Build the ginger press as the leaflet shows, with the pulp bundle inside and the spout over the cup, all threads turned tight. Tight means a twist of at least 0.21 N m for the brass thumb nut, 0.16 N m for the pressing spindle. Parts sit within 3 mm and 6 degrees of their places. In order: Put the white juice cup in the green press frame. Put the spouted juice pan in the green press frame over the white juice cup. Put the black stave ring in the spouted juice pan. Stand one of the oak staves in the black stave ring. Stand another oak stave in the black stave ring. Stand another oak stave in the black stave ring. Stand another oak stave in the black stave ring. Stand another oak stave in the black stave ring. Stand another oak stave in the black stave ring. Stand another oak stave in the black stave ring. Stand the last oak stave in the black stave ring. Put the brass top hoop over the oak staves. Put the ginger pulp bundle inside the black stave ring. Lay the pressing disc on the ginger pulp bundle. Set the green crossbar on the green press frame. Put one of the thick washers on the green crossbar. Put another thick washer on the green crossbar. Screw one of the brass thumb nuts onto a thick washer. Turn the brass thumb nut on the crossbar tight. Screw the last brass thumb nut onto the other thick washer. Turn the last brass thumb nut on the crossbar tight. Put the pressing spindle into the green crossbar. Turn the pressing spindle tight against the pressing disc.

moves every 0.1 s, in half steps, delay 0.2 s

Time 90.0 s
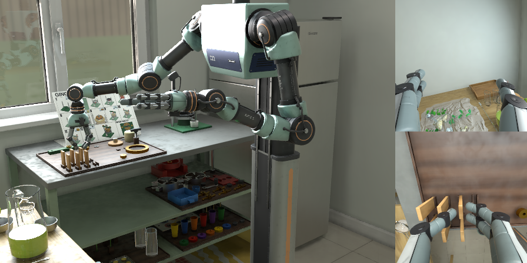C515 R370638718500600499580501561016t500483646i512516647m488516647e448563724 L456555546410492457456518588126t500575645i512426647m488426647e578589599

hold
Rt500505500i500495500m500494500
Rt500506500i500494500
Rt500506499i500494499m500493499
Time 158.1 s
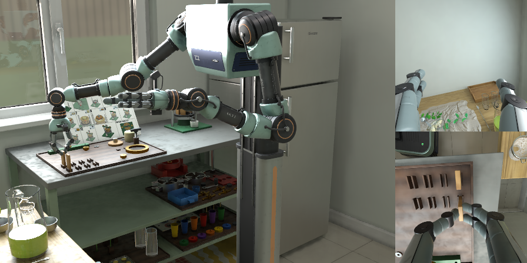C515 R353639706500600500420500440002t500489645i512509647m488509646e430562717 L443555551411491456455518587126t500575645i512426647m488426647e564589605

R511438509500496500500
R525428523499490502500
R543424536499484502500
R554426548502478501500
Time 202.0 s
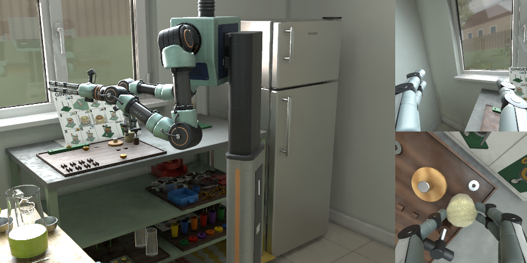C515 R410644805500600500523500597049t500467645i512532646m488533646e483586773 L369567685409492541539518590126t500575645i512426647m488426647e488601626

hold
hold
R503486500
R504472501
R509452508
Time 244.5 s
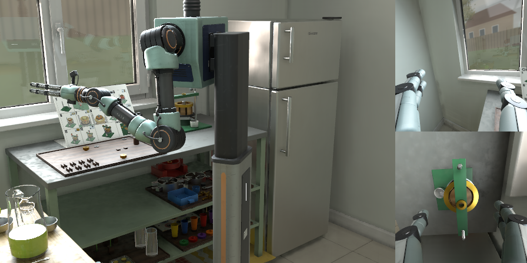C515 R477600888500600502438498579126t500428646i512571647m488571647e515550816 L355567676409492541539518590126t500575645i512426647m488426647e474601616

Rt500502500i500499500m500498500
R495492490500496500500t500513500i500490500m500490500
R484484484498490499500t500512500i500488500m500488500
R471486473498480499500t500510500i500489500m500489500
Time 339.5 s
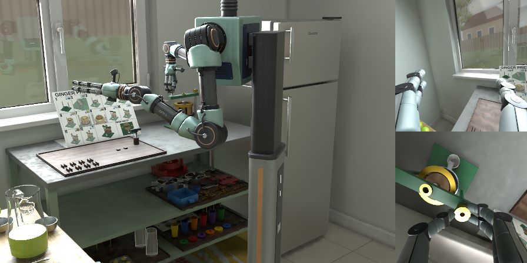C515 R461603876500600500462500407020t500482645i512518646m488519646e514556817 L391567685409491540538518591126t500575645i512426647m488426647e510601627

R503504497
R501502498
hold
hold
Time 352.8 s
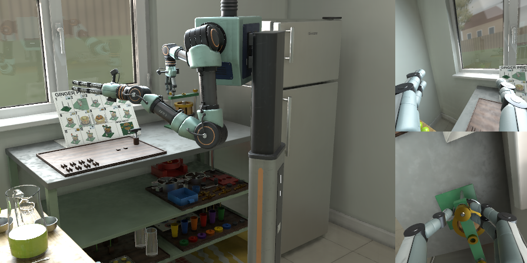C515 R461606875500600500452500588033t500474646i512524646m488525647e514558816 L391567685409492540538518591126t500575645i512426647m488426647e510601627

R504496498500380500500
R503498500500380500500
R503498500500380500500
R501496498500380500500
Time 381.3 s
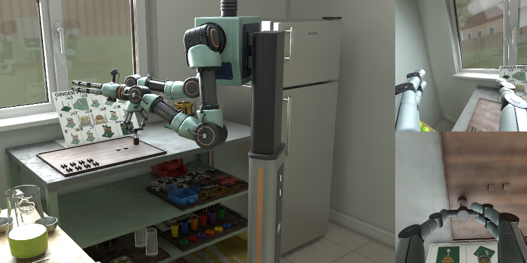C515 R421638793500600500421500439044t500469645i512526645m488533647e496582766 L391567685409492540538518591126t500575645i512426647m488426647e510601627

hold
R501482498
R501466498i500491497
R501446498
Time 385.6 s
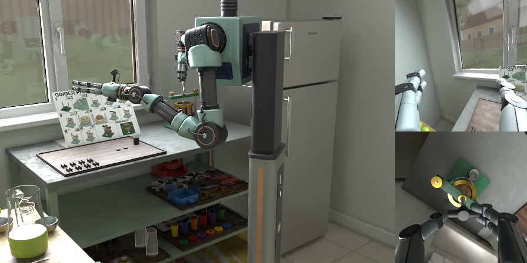C515 R477589889499600501480501402042t500470645i512524645m488534647e522548824 L391567685409492540538518591126t500575645i512426647m488426647e510601627

R504506498
R501508496
R501510496
R500496497
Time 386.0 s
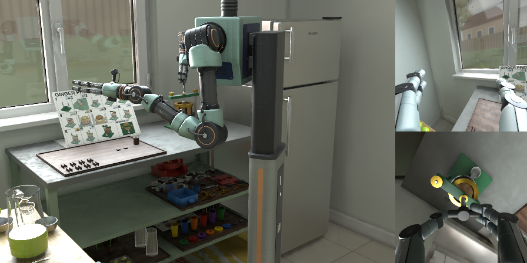C515 R478591889495600503480502402042t500470645i512524645m488534647e526551824 L391566685409491540538518591126t500575645i512426647m488426647e510601627

hold
hold
R503498497
hold
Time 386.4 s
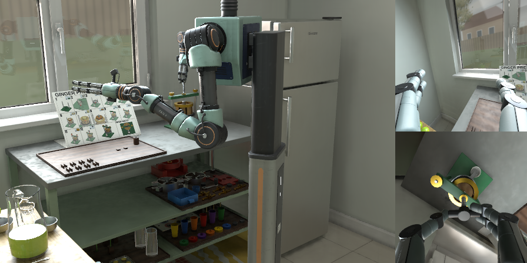C515 R478591889495600503480502402041t500470644i512524645m488534647e526551824 L391567685409492540538518591126t500575645i512426647m488426647e510601627

hold
hold
hold
hold
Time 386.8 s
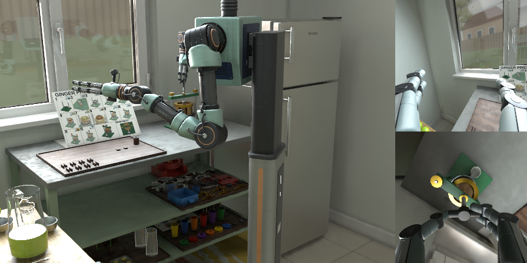C515 R478591889495600503480502402041t500470644i512524645m488534647e526551824 L391567685409491540538518591126t500575645i512426647m488426647e510601627

R501500496
R502504494
R502510494
R501514496
R501496498
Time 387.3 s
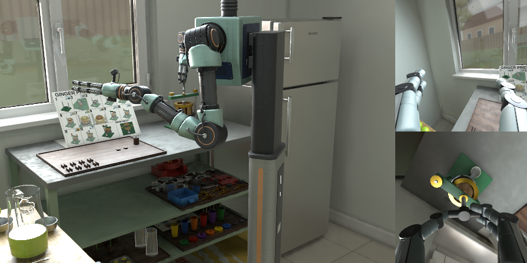C515 R478591889495600503480502402041t500471644i512524645m488534647e526551824 L391567685409491540538518591126t500575645i512426647m488426647e510601627

hold
hold
R501498496
hold
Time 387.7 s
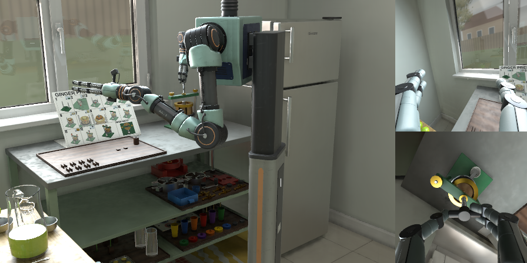C515 R478591889495600503480502402040t500471644i512524644m488533647e526551824 L391567685409492540538518591126t500575645i512426647m488426647e510601627

hold
R503492497
R503490497
R501486496
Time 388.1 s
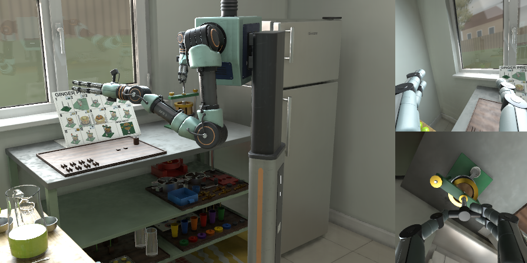C515 R478591889495600503480502402040t500471644i512524644m488533647e526551824 L391567685409491540538518591126t500575645i512426647m488426647e510601627

R501486496
hold
hold
hold
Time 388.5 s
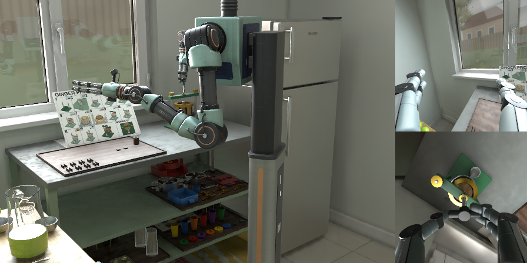C515 R478589889495600503480502402040t500471644i512524644m488533647e526550825 L391567685409492540538518591126t500575645i512426647m488426647e510601627

hold
R501500498503500503500
R501506498506500502500
R503508497
R501510496502500501500
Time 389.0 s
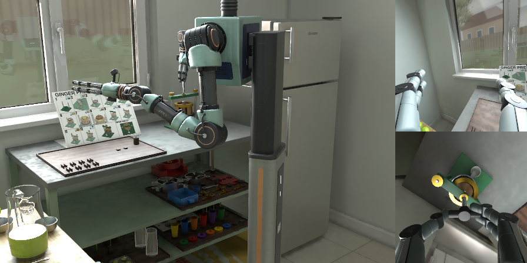C515 R478589890494600504480503402040t500471644i512524644m488533647e526551825 L391567685409492540538518591126t500575645i512426647m488426647e510601627

R501508496
R503510497
R503508497
R501508496
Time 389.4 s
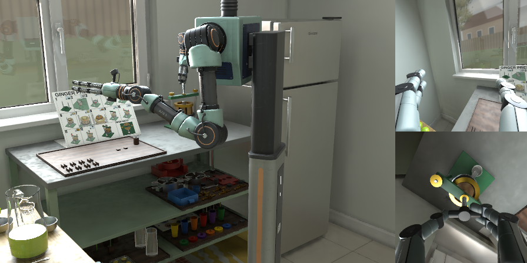C515 R478592889493600505480504402040t500471644i512524644m488533647e528553824 L391567685409492540538518591126t500575645i512426647m488426647e510601627

R501508496
R501508496
R501508496
R501508496
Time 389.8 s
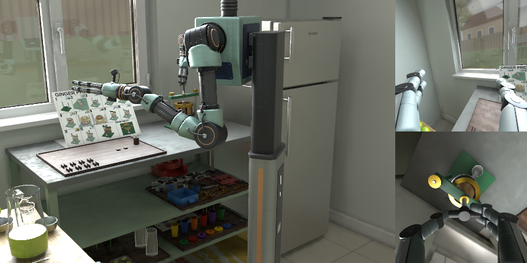C515 R478595890493600505480504402040t500471644i512524644m488533647e528553824 L391567685409492540538518591126t500575645i512426647m488426647e510601627

R503508497
R503510497
R501510496
R501506496
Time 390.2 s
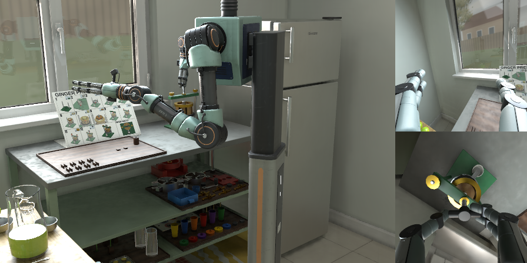C515 R478597890493600505480504402040t500471644i512524644m488533647e529554824 L391567685409492540538518591126t500575645i512426647m488426647e510601627

R500502497
hold
hold
hold
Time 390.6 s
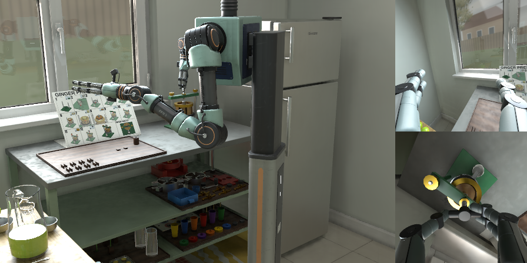C515 R478599889493600505480504402040t500471644i512524644m488533647e529555823 L391567685409491540538518591126t500575645i512426647m488426647e510601627

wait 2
R503498497t500517495i500492499m500482496
Rt500508498i500500501m500490498
Rt500495501i500510502m500500499
Rt500489501i500515502m500505500
Rt500488501i500516502m500505500
Rt500492501i500517501m500505500
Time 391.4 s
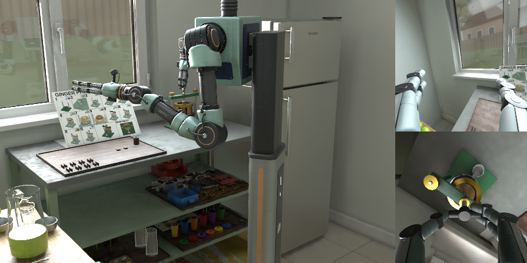C515 R478599889493600505480504402042t500470645i512525645m488534647e529555823 L391567685409491540538518591126t500575645i512426647m488426647e510601627

Rt500497500i500514500
Ri500505500
R506496492500500497500i500498500m500500499
R520496483492498491500m500499500
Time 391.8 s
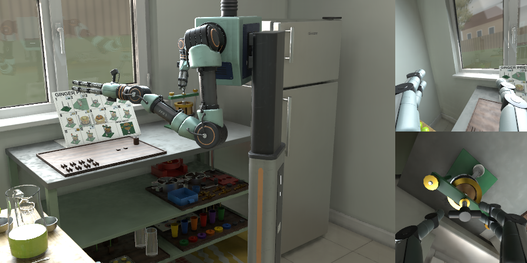C515 R478599890493600505480504402064t500459646i512542647m488540647e529555823 L391567685409492540538518591126t500575645i512426647m488426647e510601627

R529498469489498488500i500496500
R530498452
R520498436498500496500
R503496434
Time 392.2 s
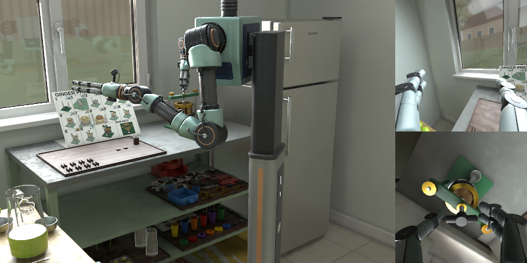C515 R481599887498600501481501402064t500459645i512540647m488540647e529555823 L391567685409492540538518591126t500575645i512426647m488426647e510601627

R481496442
R464496456
R455498473
R451500493
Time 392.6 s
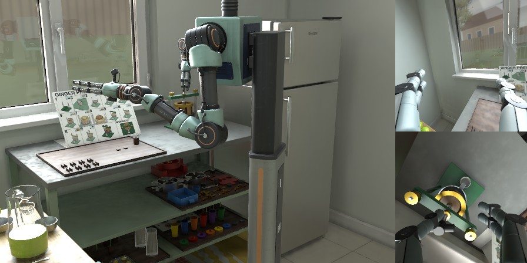C515 R481599875500600501481501402063t500459645i512540647m488539647e538561822 L392566685409491540538518591126t500575645i512426647m488426647e510601627

R453498510t500501500
R461498527
R475498542
R497498547
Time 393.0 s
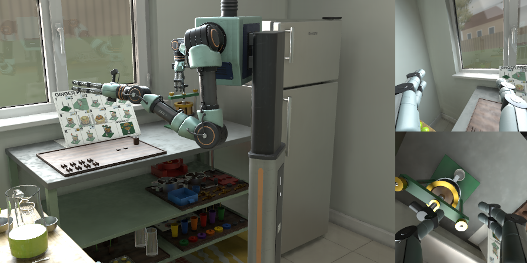C515 R472599873500600500480500402062t500460645i512540647m488539647e528562820 L391567685409491540538518591126t500575645i512426647m488426647e510601627

R517498545t500498500
R536498535
R549498523t500497501
R556498502t500497501
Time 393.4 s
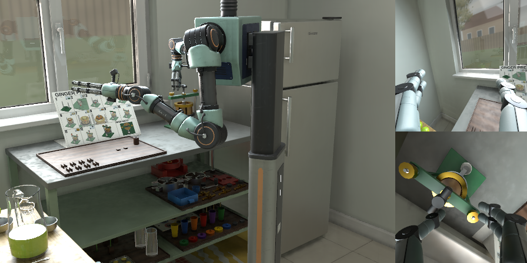C515 R469599882500600500481500402060t500462645i512540647m488539647e519554820 L391567685409492540538518591126t500575645i512426647m488426647e510601627

R551498483t500497500
R541498464
R523498451
R502498444t500501500
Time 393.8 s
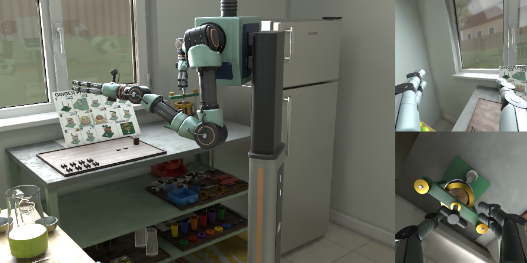C515 R479599884500600501481501402064t500458646i512540647m488539647e529557823 L391567685409492540538518591126t500575645i512426647m488426647e510601627

R484498447t500503500
R467498459
R455498475t500504500
R449498496t500505500
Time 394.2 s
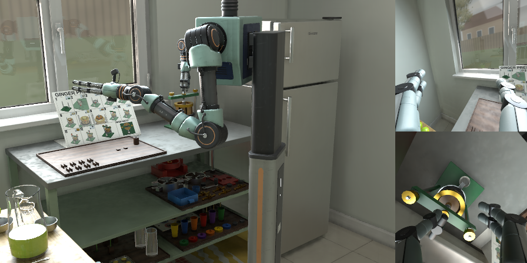C515 R481600874500600501481501402066t500456646i512540647m488539647e538562822 L392566685409491540538518591126t500575645i512426647m488426647e510601627

R453498515
R462498533
R479498543
R501498548
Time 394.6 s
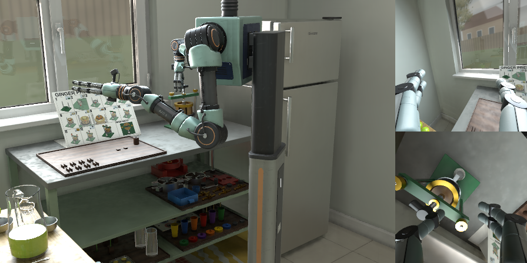C515 R472600873500600500480500402061t500462646i512540647m488539647e527562819 L391567685409492540538518591126t500575645i512426647m488426647e510601627

R524498543t500498500
R541498535t500497500
R550498519t500496500
R554498498t500496500
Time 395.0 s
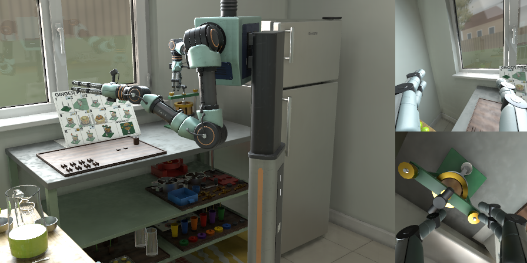C515 R470600882500600500481500402059t500463646i512540647m488539647e519554820 L391567685409492540538518591126t500575645i512426647m488426647e510601627

R548498478t500496500
R536498460
R520498449
R498498446t500501500
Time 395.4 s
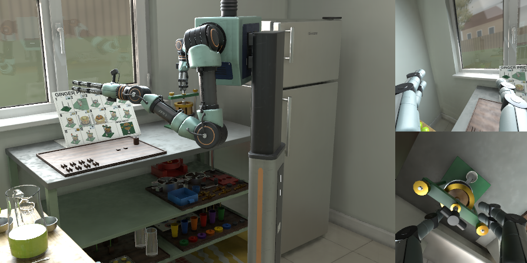C515 R478600884500600501481500402063t500459646i512540647m488539647e530557823 L391567685409492540538518591126t500575645i512426647m488426647e510601627

R479498451t500503500
R461498462
R454498480t500505500
R450498500t500505499
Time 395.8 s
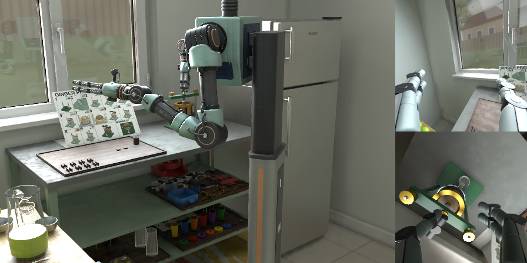C515 R480600874500600501481501402066t500456646i512539647m488539647e537562822 L392566685409491540538518591126t500575645i512426647m488426647e510601627

R455498519
R468498535
R485498545
R507498548
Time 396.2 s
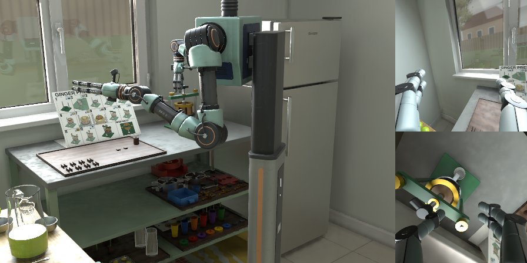C515 R471601873500600500480500402060t500462645i512539647m488539647e526561819 L391567685409492540538518591126t500575645i512426647m488426647e510601627

R526498540t500497501
R542498530
R551498514t500496501
R555498494t500496501
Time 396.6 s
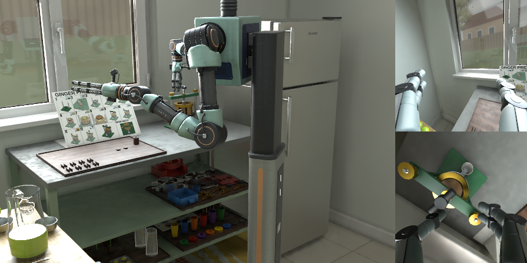C515 R470601882500600500481500402059t500463645i512539647m488539647e519554821 L391567685409492540538518591126t500575645i512426647m488426647e510601627

R549498476
R533498457
R515498448
R494498445t500502500
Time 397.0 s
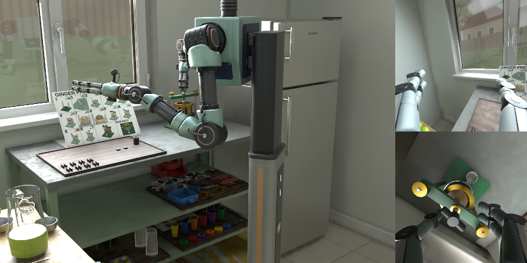C515 R480601883500600501481501402064t500458646i512539647m488539647e530558823 L391567685409491540538518591126t500575645i512426647m488426647e510601627

R476498451
R459498465t500503499
R450496484t500504499
R449498504t500504499
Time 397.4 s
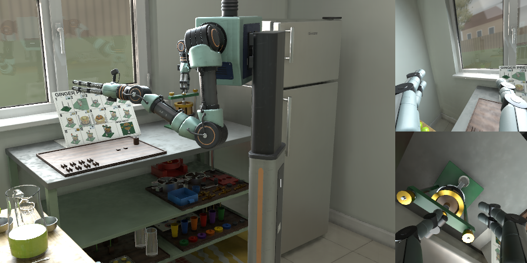C515 R480601874500600501481501402066t500457646i512539647m488539647e537563821 L392566685409491540538518591126t500575645i512426647m488426647e510601627

R457498524
R471498538t500501500
R490498546
R512498547t500498501
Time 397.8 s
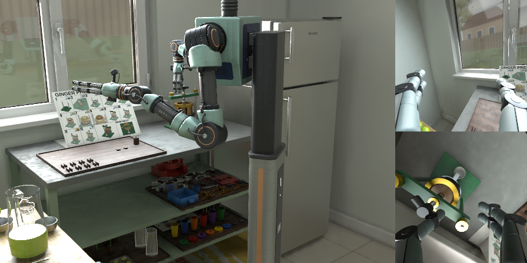C515 R470601874500600500480500402060t500462645i512539647m488539647e525561819 L391567685409492540538518591126t500575645i512426647m488426647e510601627

R530498539
R546498526t500496501
R547498516500492500500t500503500i500495500m500495500
R535498511500472500500
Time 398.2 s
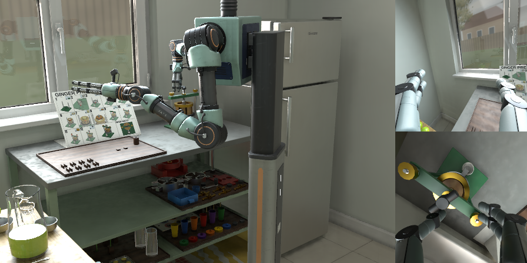C515 R471601883500600500481500402060t500463645i512539647m488539647e520554821 L391567685409492540538518591126t500575645i512426647m488426647e510601627

R519496511500456500500t500505500i500489500m500489500
R512496510500448500500t500500499i500495500m500495500
R508494509502454501500t500499500i500494500m500495500
R505496504502472501500i500494500m500495500
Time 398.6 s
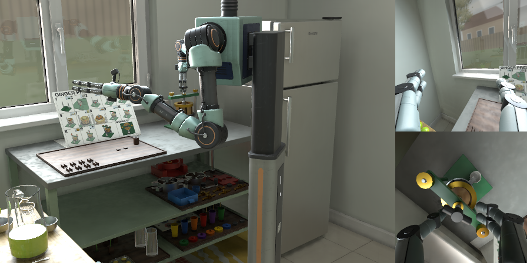C515 R478602887500600500498500400052t500465646i512534647m488534647e524554822 L392566685409491540538518591126t500575645i512426647m488426647e510601627

Rm500495500
Rt500502500i500498500m500499500
Rt500512498i500493498m500493498
R501496496t500506500i500498500m500498500
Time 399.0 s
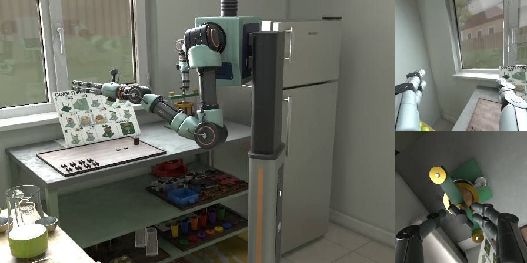C515 R479601888500600500519500402046t500464646i512527647m488528647e524553823 L391567685409492540538518591126t500575645i512426647m488426647e510601627

Rt500505500i500499500m500498500
Ri500501501
Rt500512497i500491498m500491498
Rt500501500i500501500m500500501
